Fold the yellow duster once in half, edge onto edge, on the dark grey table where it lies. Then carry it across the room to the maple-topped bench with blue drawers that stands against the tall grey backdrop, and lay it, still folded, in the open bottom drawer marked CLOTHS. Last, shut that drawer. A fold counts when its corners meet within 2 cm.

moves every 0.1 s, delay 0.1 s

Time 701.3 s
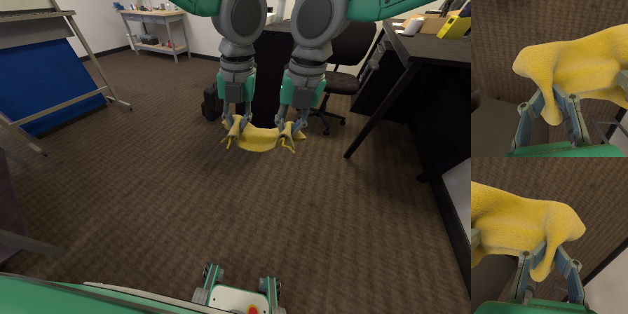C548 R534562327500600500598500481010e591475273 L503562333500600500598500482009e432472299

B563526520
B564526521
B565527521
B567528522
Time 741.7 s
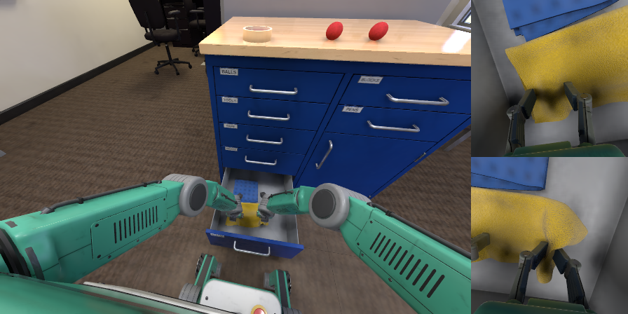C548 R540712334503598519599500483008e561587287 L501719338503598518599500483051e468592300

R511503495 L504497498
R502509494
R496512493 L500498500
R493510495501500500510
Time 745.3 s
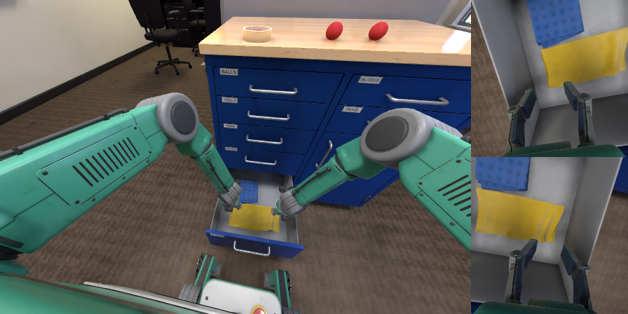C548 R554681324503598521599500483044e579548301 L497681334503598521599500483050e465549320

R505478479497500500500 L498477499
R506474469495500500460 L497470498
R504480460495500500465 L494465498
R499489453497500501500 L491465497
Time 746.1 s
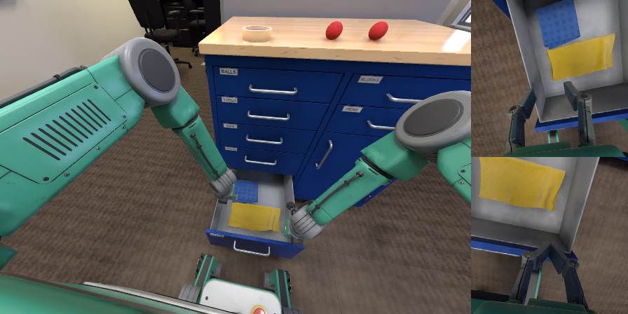C548 R554671296502599513599500484000e591542300 L491659333503598521599500483051e458526322

R495528472e498536496 L470476492
R498535487e494536495 L473481492
R500530498501500499500 L481488495
R501518504 L490493497
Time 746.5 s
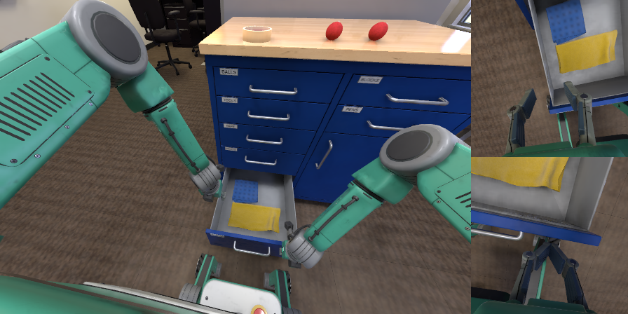C548 R552682284502599513599500483000e591557298 L480649330504598521599500483051e446517324

R501508507502500500500 L496497498
R501501509503500500500
R502499513504500500500
R504498520506500499500
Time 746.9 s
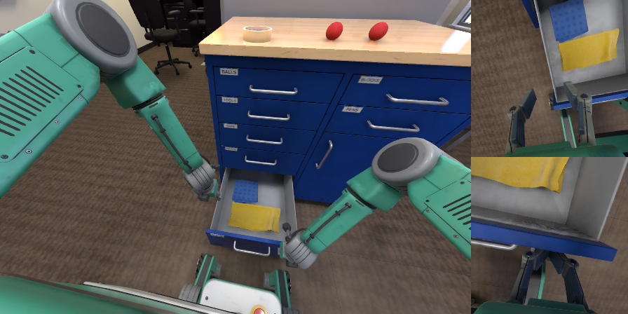C548 R552687286503599515599500483000e591562297 L477647329503598521599500483051e444516324

R506499530508500498500
R507499537510501498500
R508498540511501498500e500500500
R508498540511500498500e497499501
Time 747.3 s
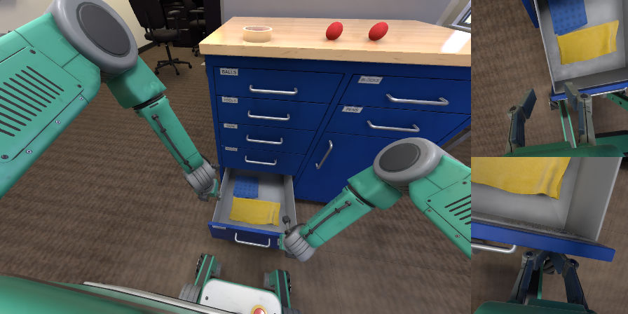C548 R554688297505597525599500483000e592562297 L477647329503598521599500483051e444516324

R508498540512500498500
R507498541512500498500
R507498541512500498500
R507498541512500498500
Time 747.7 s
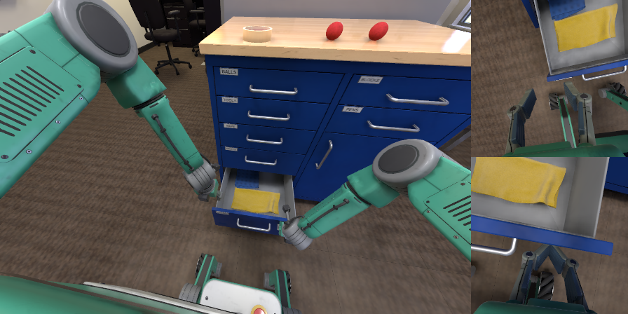C548 R557688313507591540599500483000e591563296 L477647329503598521599500483051e444515324

R507497540512500498500
R507498539512500498500e495509498
R507498539512500498500e493510498
R507498538512500498500e488509499
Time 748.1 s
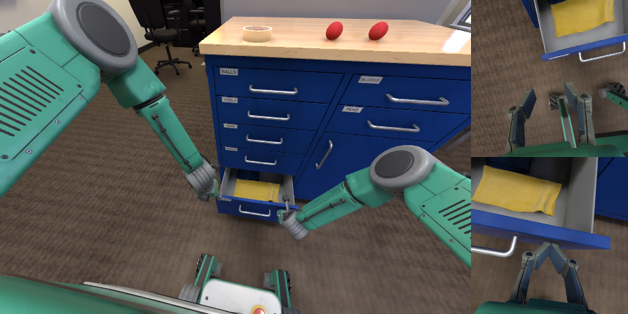C548 R560688330509583555599500484000e591566295 L477647329503598521599500483051e444515324

R507498538510501498500e478506502
R507498538509501498500e471504503
R507498538508500499500e475506501
R506498537507500499500e482511498
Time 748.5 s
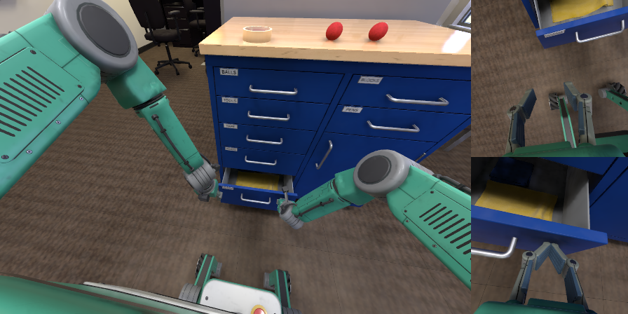C548 R563688347512573567599500483000e582569296 L477647329503598521599500483051e444516324

R506498535506500499500e488514496
R506499531505500499500
R505498525504500499500
R504498519503500500500
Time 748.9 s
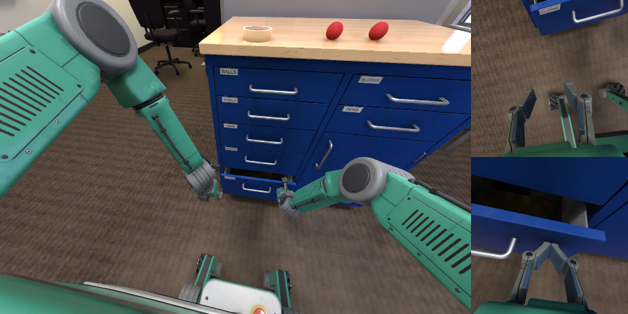C548 R565688362513567573599500483000e577574295 L477647329503598521599500483051e444515324

R502498513502500500500
R501498508502500500500
hold
hold
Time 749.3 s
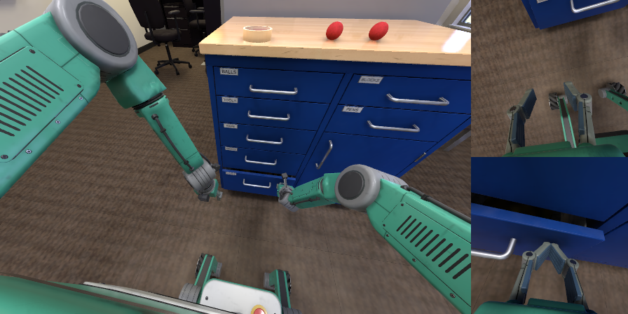C548 R566688368513564576599500483000e576577293 L477647329503598521599500483051e444515324

hold
R500499501
R501499503
R501499505
R501498506
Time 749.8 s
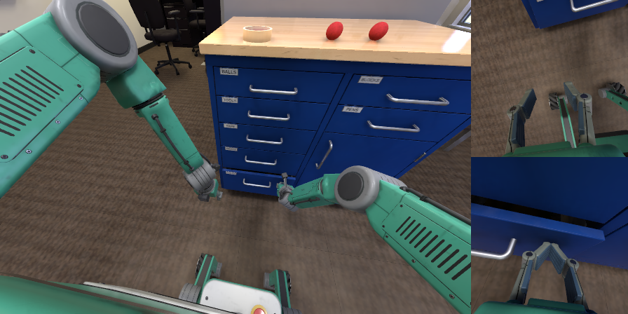C548 R566688369513564576599500483000e576578293 L477647329503598521599500483051e444515324

R501498505
R501498505
R501498506
R501498506
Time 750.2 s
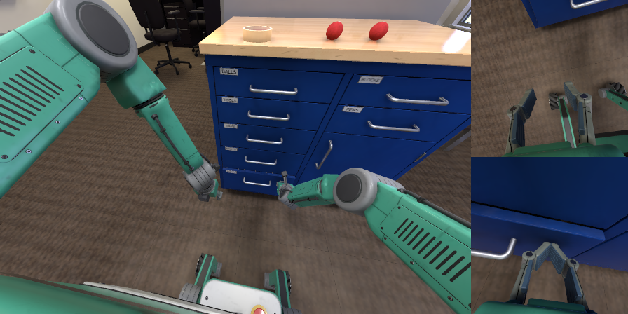C548 R567688372513564576599500483000e575579292 L477647329503598521599500483051e444515324

R501498506
R501498505
R501498505
R501499504
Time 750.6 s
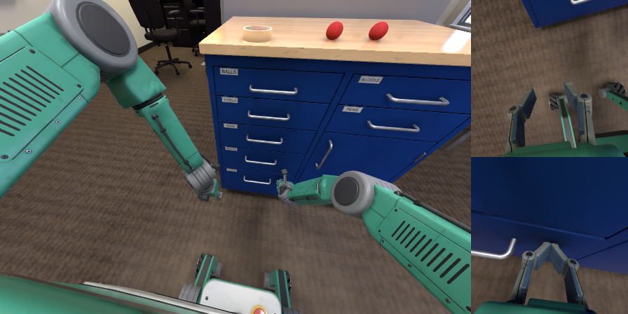C548 R567688375513564576599500483000e574581291 L477647329503598521599500483051e444515324

R501499505
R500499499
hold
hold
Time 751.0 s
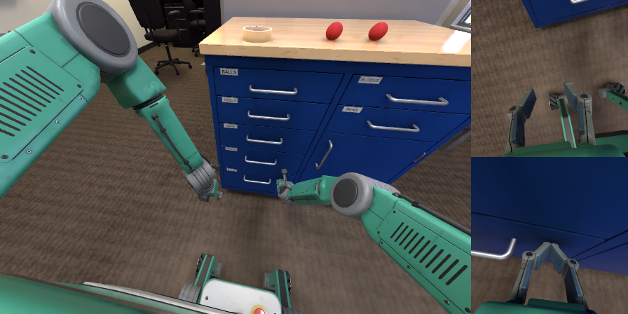C548 R567688375513564576599500483000e574581291 L477647329503598521599500483050e444515324

hold
hold
hold
R500497498
R499494490
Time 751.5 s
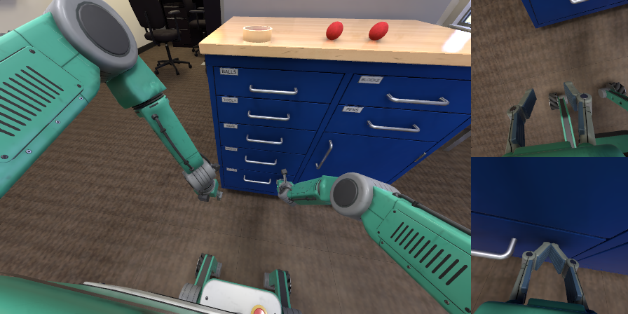C548 R567689375513564576599500483000e574582291 L477647329503598521599500483051e444515324

R498490480500500500529
R494483468e505468514
R492478460500500500540e496461515
R493475458500500500540e488463514
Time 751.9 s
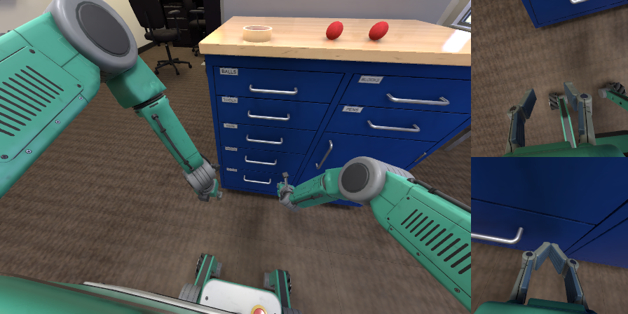C548 R565683365513564576599500483002e576573295 L477647329503598521599500483051e444515324

R495477464500500500540e487469510
R498485479500501499521e492483505
hold
R500498499500500500500
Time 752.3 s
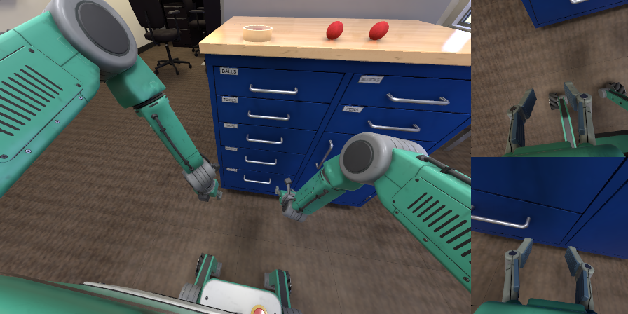C548 R564676353513564576599500483058e573559300 L477647329503598521599500483051e444515324

hold
hold
hold
hold
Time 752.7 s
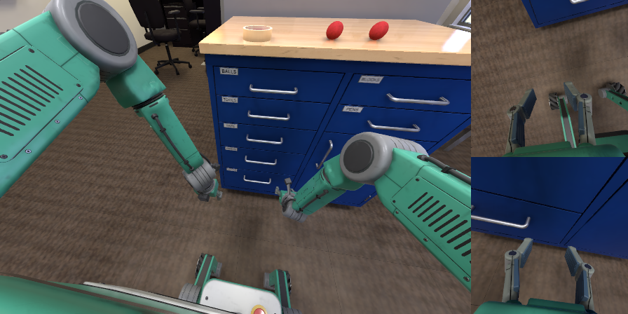C548 R564676353513564576599500483058e573559300 L477647329503598521599500483051e444515324

hold
hold
hold
hold
